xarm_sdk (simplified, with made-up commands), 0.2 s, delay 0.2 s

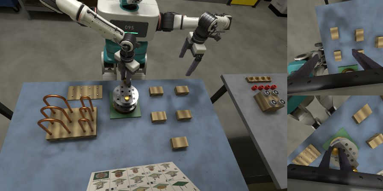R 367 -23 185, 0 0 -100, 74 68 0, 26. L 329 309 280, 0 0 -100, 100 4 0, 128. Base. Camera 898 -77 872, -52 18 -84, 11 98 15
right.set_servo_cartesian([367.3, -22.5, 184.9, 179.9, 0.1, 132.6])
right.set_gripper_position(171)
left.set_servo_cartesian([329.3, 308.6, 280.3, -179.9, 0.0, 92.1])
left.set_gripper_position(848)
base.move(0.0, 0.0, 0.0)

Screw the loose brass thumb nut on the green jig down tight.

right.set_servo_cartesian([368.3, -22.6, 185.0, 179.9, 0.0, 102.3])
right.set_gripper_position(270)
left.set_servo_cartesian([329.8, 308.4, 280.6, -179.9, 0.0, 92.0])
left.set_gripper_position(850)
